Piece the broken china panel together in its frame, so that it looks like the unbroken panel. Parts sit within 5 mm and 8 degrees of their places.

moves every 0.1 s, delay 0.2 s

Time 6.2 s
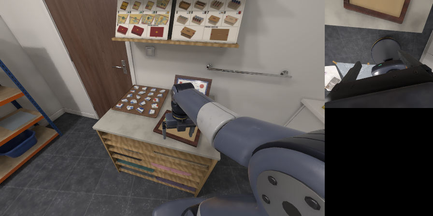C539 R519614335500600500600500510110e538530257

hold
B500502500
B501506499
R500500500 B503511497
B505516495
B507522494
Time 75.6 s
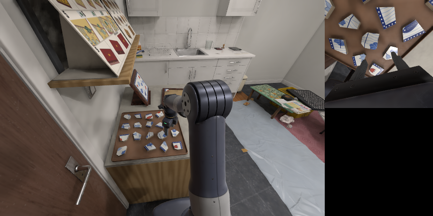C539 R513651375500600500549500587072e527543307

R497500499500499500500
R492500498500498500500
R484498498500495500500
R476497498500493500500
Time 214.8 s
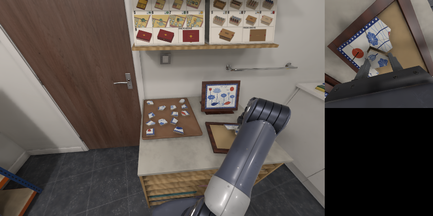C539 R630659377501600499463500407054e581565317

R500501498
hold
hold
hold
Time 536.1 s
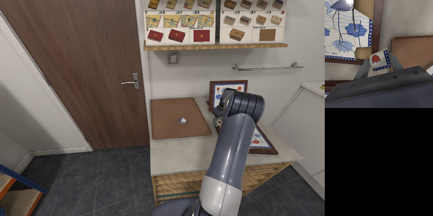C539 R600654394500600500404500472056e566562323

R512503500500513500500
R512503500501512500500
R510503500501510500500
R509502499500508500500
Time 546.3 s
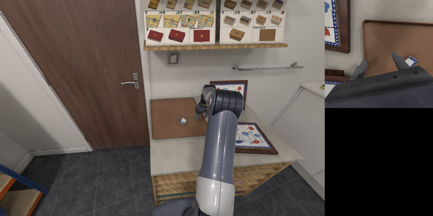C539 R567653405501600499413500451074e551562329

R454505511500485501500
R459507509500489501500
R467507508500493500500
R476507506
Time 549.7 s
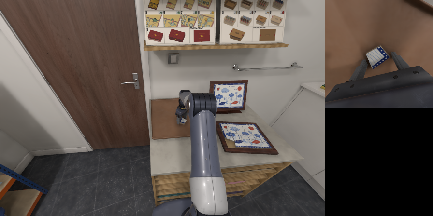C539 R538666411501600500428500430074e537570336

hold
hold
hold
hold
hold
R500499499500500500473
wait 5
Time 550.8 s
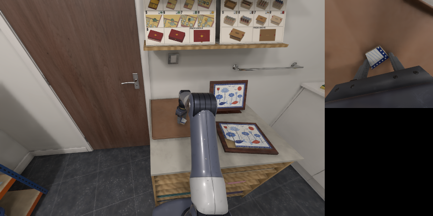C539 R538666411501600500428500430057e537570336

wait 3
R501498499
R500496499
R500493499
R500490499
R500488499
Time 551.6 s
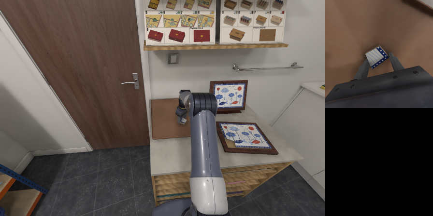C539 R538665411501600500428500430057e537569335

R500489498
R500493498
hold
hold
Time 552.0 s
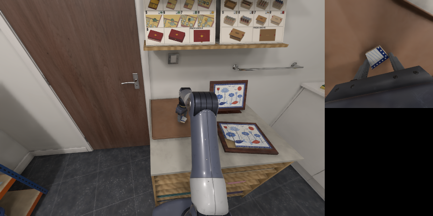C539 R538661411501600500428500430057e537567334

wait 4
R502496499
R504493498500499500500
R508490494500498500500
R513487489500497500500
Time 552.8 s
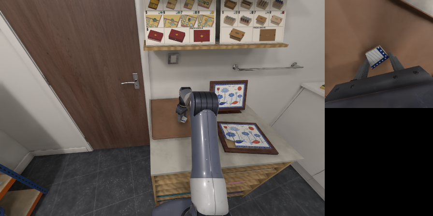C539 R539660411501600500429500430057e538567334

R521486484500497500500
R527488479500496500500
R531490476500495500500
R532491475500495500500
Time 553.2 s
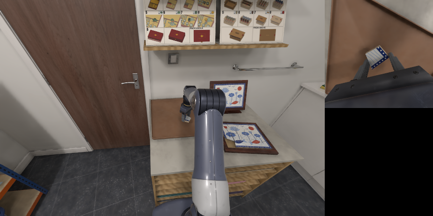C539 R547655404501600500432500426057e542560328

R532493475500495500500
R533494474499495500500
R532495475500495500500
R531496476500495500500
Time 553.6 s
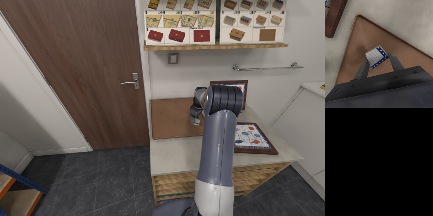C539 R562652393500600500438500421057e548553320

R531498475500495500500
R532500474500495500500
R532500474500495500500
R531500475499495499500
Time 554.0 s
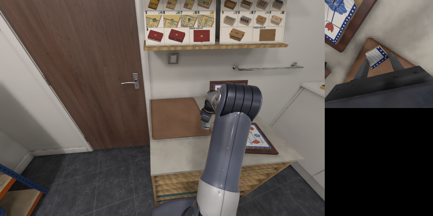C539 R576651383500600500445500417057e554549314

R531500476499495499500
R531501476500495500500
R531503476500495500500
R527505478500496500500
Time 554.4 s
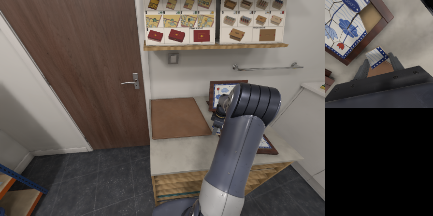C539 R590652372500600500451500413057e559547308

R524505481
R521505482
R517506485
R514506488
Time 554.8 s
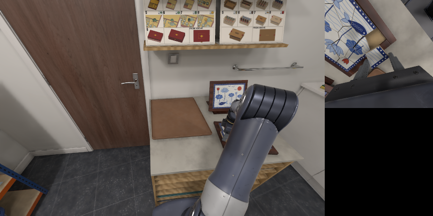C539 R600654364500600500455500411057e564547305

R509506491
R506507493
R503506496500499499500
R502504498
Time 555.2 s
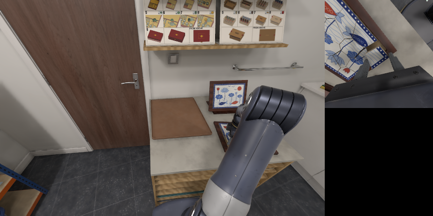C539 R605658360500600500455500411057e567547305

R501502499500500500500
R501501499
R500500499
hold
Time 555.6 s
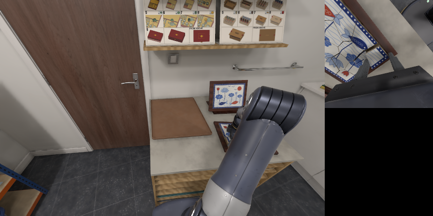C539 R606659359500600500455500411057e567548305

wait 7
R500500499
R500501499
R500502499
R500503499
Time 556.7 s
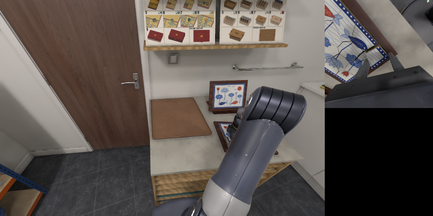C539 R606660359500600500455500411057e568548305

R500503499
R501503499
R501503500
R501503501
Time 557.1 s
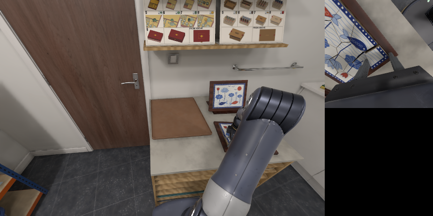C539 R606661359500600500455500411057e568549306

hold
R501500500
hold
hold
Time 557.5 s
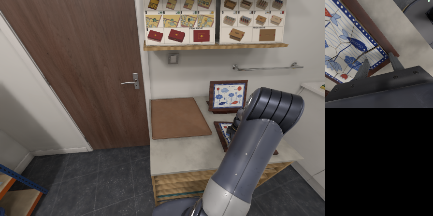C539 R607662359500600500455500411057e569549306

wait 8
R500499500500500500514
R500499500500500500509
hold
R499500499
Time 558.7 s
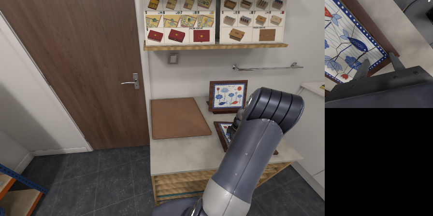C539 R607662359500600500455500411068e569549306

R499499499
R500497499
R501494499
R500490499
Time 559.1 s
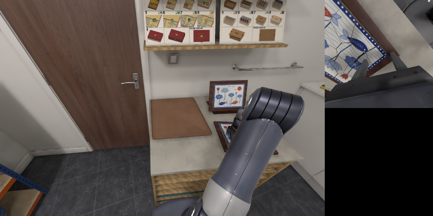C539 R607662359500600500455500411066e569549306

R500487499
R500486500
R500489500
R499493500
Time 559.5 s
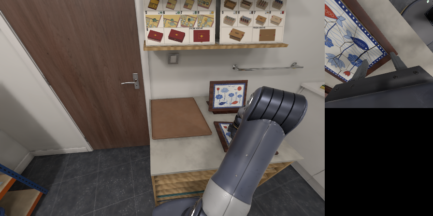C539 R607657359500600500455500411066e567547304

R499496499
R500498499
hold
hold
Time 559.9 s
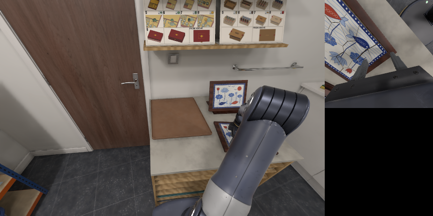C539 R607655359500600500455500411066e567547303

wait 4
R495498499500500500534
R489496499
R479493497
R470490496
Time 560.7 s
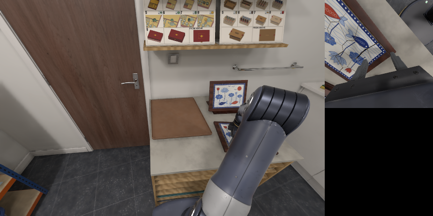C539 R604654359500600500455500411076e565546303

R461486495
R455484495
R451483496
R449484496
